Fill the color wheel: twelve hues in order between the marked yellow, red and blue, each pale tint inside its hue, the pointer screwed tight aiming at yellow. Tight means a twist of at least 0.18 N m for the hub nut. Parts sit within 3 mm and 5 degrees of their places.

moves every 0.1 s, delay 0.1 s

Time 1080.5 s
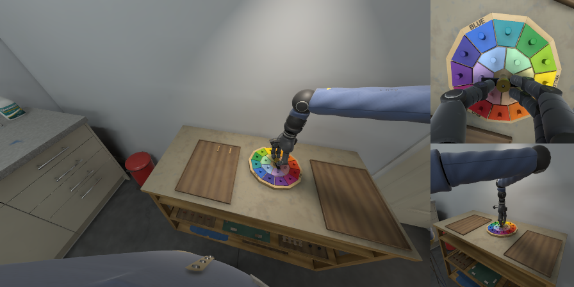C545 R587659377499600500500500600031t500472677i515526678m485526678e658534305

hold
R499499499501499500500
R499498499501493500500
R500497499500485500500
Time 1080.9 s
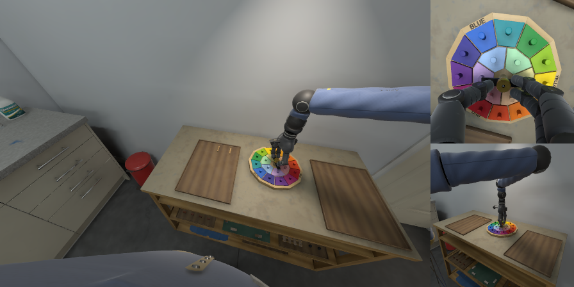C545 R588659377499600500498500600033t500471676i515527678m485528678e658535305

R500497500500471500500e497493502
R500498500500459500500e496489502
R499498500500454500500e496489502
R500498501500453500500e496490502
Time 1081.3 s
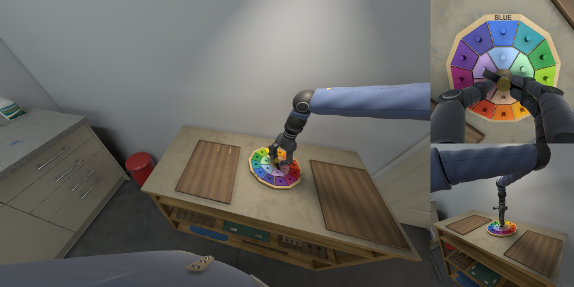C545 R588659377499600500443500582033t500471676i515527678m485528678e656530305

R500499501500453500500e496490502
R499499500500453500500e495490503
R498498501501452500500e494488503
R498498501501452500500e493488503
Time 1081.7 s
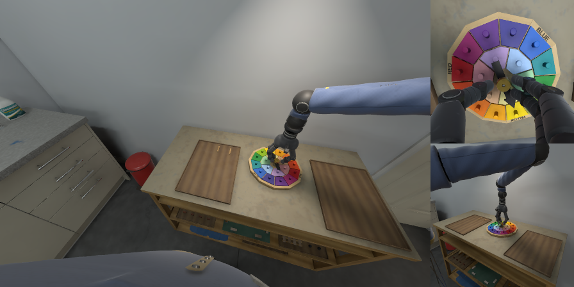C545 R588659378499600499406499533033t500471676i515527678m485528678e655527306

R498498500500452500500e493489503
R499498500500451500500e493488503
R499498500500450500500e492487503
R498498500500450500500e491487504
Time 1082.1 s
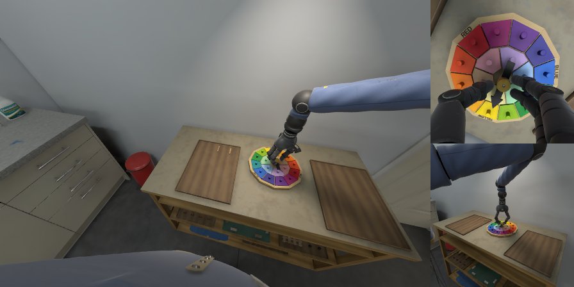C545 R588659378499600499408499461034t500471676i515527678m485528678e651520307

R498498500500451500500e491487504
R498498500501451500500e491486503
R497499499501450500500e491487504
R497498499500450500500e490487504
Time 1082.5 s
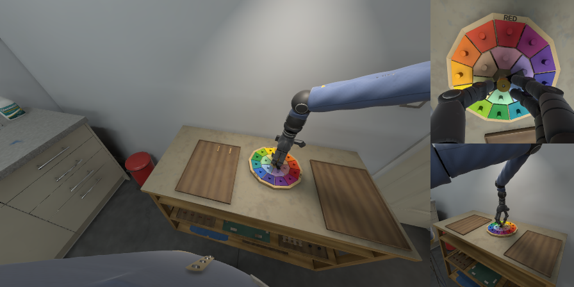C545 R587659378500600499460499408034t500471676i515527678m485528678e647513309

R498499499500450500500e489487504
R498500499500450500500e488487504
R498497500500450500500e488486504
R498498498500450501500e488486504
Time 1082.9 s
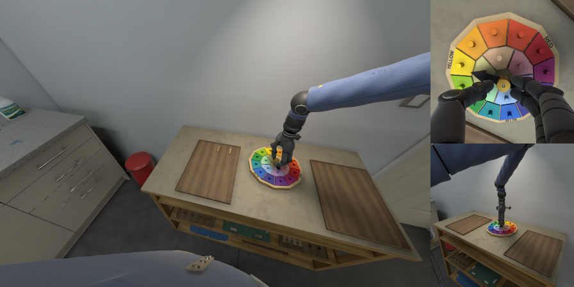C545 R587659378500600499543499410034t500471676i515527678m485528678e640504311

R498498498500450501500e487486503
R498499498501451500500e487487504
R498499499501451500500e486487504
R499498499500450500500e485487505
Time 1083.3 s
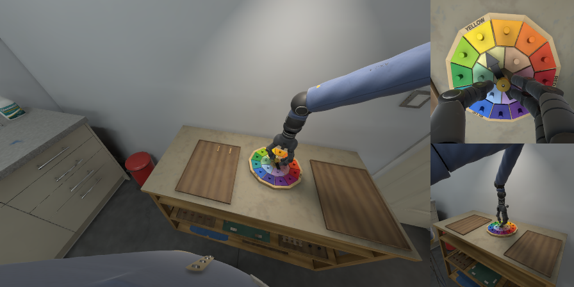C545 R587659377500600500590500455034t500471676i515527678m485528678e636499312

R499500498500459500500e493496503
R499502499500473500500e505508501
R499503499500486500500e509513500
R500501499
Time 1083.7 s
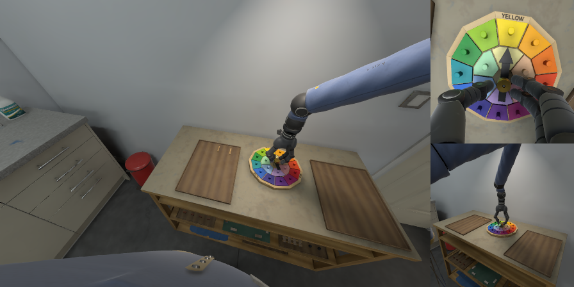C545 R587660377500600500600500507034t500471676i515527678m485528678e633496313

hold
R498498499500500500500
hold
Ri500499500
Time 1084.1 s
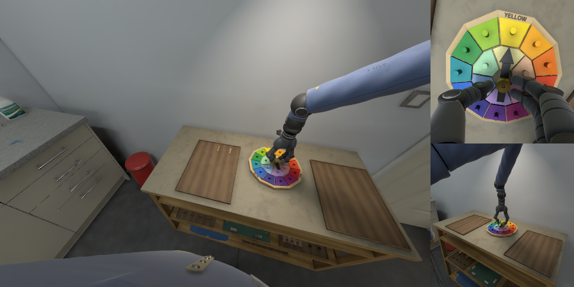C545 R587660377500600500600500509034t500471676i515527678m485528678e634497313

R499498500t500504500i500495500m500495500
R498497500e507508500
Ri500495500e508510499
Rt500504500i500495500m500495500
R499499499500502500500i500495500m500495500
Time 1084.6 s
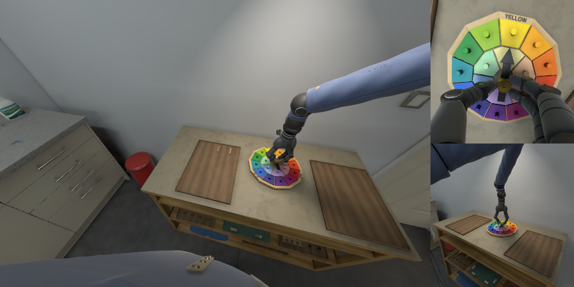C545 R587659377500600500600500509026t500475676i515523678m485523678e635499312

R498498500500506500500t500504501i500501500e509511499
R498499500500511500500t500501500i500498499m500499500e518522497
R498499500500517500500t500502499i500495498m500497499e524532495
R498499500500523500500t500504498i500493498m500495498e527539494
